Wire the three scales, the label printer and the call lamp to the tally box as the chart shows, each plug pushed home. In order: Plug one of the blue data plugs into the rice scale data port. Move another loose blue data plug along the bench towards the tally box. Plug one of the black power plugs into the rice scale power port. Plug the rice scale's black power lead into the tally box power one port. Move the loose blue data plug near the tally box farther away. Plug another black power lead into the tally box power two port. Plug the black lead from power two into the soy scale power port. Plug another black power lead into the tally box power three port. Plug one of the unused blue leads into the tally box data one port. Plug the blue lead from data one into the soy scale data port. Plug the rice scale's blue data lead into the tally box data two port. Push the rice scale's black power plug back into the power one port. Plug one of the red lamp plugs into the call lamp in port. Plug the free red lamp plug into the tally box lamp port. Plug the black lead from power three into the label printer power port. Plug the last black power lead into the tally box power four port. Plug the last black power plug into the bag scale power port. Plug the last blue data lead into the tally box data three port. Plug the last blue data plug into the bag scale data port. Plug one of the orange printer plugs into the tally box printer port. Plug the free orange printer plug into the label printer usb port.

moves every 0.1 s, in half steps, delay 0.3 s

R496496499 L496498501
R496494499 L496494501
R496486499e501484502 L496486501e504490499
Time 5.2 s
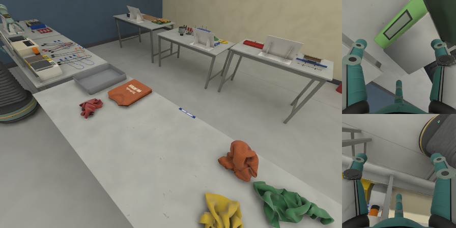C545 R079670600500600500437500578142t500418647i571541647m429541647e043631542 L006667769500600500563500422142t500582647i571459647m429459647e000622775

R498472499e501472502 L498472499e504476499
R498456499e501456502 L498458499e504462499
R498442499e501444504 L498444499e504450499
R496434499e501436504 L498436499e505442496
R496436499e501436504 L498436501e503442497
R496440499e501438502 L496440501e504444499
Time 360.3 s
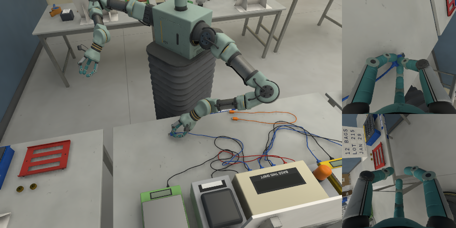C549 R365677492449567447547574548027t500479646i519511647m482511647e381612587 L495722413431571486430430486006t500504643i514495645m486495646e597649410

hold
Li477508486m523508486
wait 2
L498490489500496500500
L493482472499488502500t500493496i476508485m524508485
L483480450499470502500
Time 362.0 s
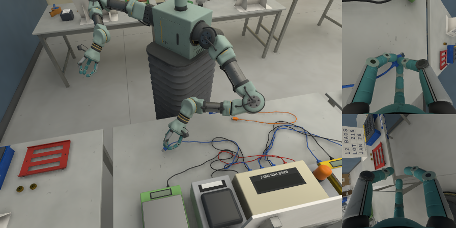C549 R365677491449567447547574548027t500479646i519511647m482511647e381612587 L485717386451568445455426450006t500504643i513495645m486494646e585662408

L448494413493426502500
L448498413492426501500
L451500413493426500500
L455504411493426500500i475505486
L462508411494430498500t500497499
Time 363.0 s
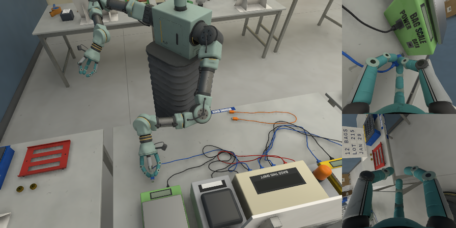C549 R364678492449567447547574548027t500479646i519511647m482511647e381612587 L469719349518561423513421440006t500504644i513495645m487494646e529684413

Li474505485
hold
hold
Lt500499499
hold
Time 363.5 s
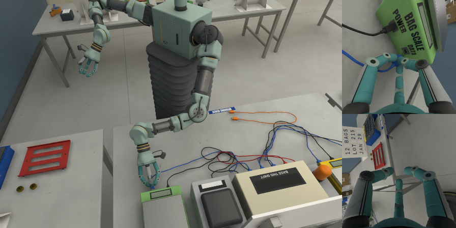C549 R365677492449567447547574548027t500479646i519511647m482511647e381612587 L469721340521561424516421441006t500504644i513495645m487494645e523679411

Li474504484
hold
L503496502
hold
hold
hold
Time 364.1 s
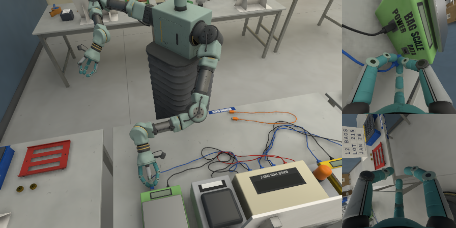C549 R365677492449567447547574548027t500479646i519511647m482511647e381612587 L469721340521561423516421441006t500504644i513495645m487494645e523679410

L504498495t500497499i469508479m531509478
L506498489501498498500t500495498i467509476m533510475
L506498485i467508477m532510476
L506496485i468507479m531509478
L505496486t500496498
L505496486
L505496486i468507478
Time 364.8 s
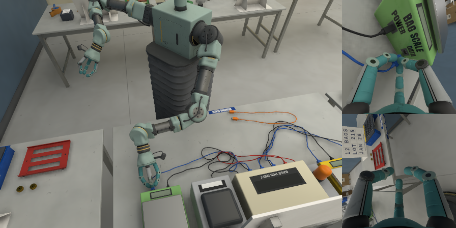C549 R365677492449567447547574548027t500479646i519511647m482511647e381612587 L470721339522561424516421441006t500504644i513495645m487494645e522679410

L506496489t500497498
L506498489t500497499
L507498488m532508478
L508498486
L508498486
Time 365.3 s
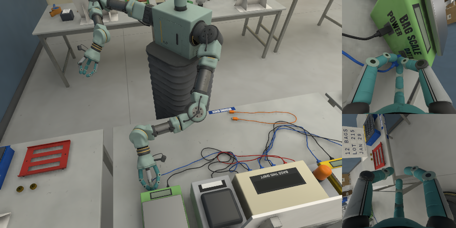C549 R365677492449567447547574548027t500479646i519511647m482511647e381612587 L470720336522561424516421441005t500504644i513495645m487494645e522677409

L508498486
L508498483i467507478
L509498482m532508477
L510498480
L512498481
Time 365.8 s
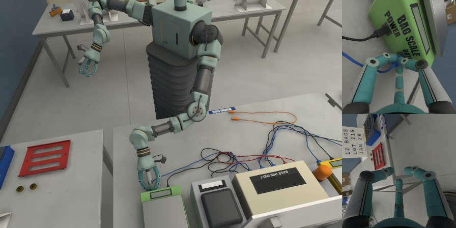C549 R365677492449567446547574548027t500479646i519511647m482511647e381612587 L470720335522561424516421441005t500503644i513494645m487494645e522676409

L512498481t500499499
hold
hold
L508498493
L507498498
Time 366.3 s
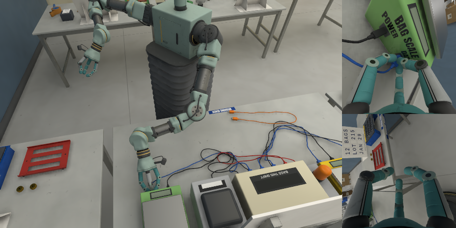C549 R365677492449567446547574548027t500479646i519511647m482511647e381612587 L470720333522561424516421441005t500502643i513493645m487493645e521675408

L507498500
L506498502
L506498502
hold
hold
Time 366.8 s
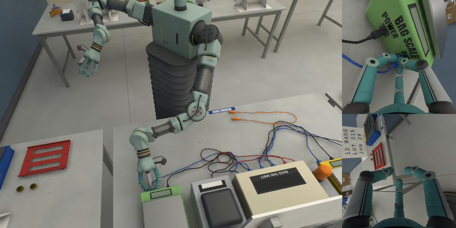C549 R365678492449567446547574548027t500479646i519511647m482511647e381612587 L470720333522561424516421441005t500503643i513493645m487493645e521676408

Li468507479m531508479
Li470507480m530508480e497486490
Lt500499500i471506482m529507482e499474482
Li472506483m528507483e499464474
Lm528506483e499460474
Li473505483m527506483e496458475
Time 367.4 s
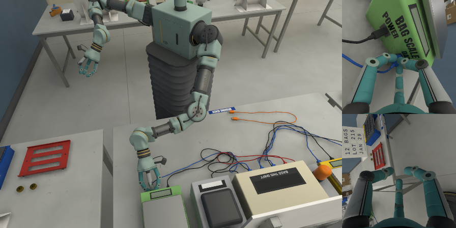C549 R365678492449567446547574548027t500479646i519511647m482511647e381612587 L470721333522561424516421441006t500503643i513494645m487494645e522676408

Li473505484m527506484e494456475
Le491456478
L504498501e490456480
Lt500499500i483503492m516506492e488460483
Lt500499500i497501499m503501499
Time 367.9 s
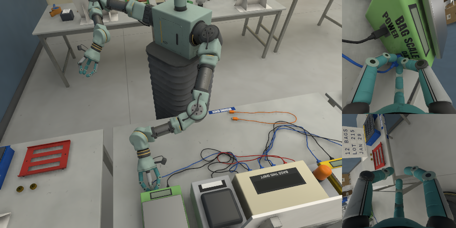C549 R365677492449567447547574548027t500479646i519511647m482511647e381612587 L470721334522561424516421441006t500503644i513494645m487493645e522669403

L505498504t500501500i501499500m499499500
L504496505t500503500i502499500m498498500
L502492514502500501500t500505500i502498500m498498500
L499484524503500502500t500510501i505496500m496497500
L497472540509498504500t500513501i506495500m494495500
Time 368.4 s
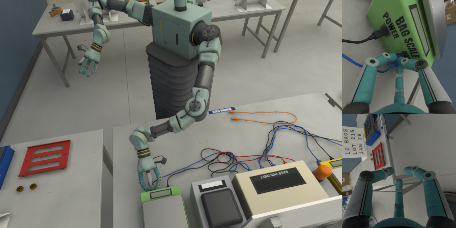C549 R365678492449567446547574548027t500479646i519511647m482511647e381612587 L471720334522561424516421441008t500504644i515494646m485493646e522662400

L498460556515496506500t500511502i504497501
L503448572524490508500t500507502i500499501m499498501
L514440588536482512500m502501501
L525438596545474517500t500502501e526468482
L534442598550466520500e528454476
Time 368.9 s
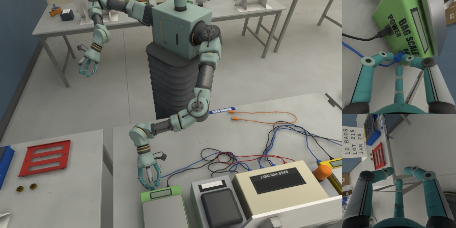C549 R365677492449567447547574548027t500479646i519511647m482511647e381612587 L470717339522564426518423438027t500517645i520489646m479488646e524661399

L540448593549458522500t500501500i499500500
L543460585545448524500m501500500
L545466577539442525500
L545472567533438523500
L545476559526434522500
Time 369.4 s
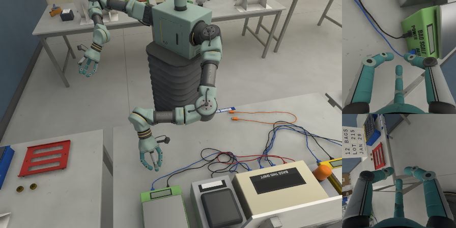C549 R365677492449567446547574548027t500479646i519511647m482511647e381612587 L474707357524584451537445425027t500521647i519489647m481489647e531655395

L545480554522432521500
L544484551516430519500
L542488547512428517500
L542490544509428514500
L543492540508428513500
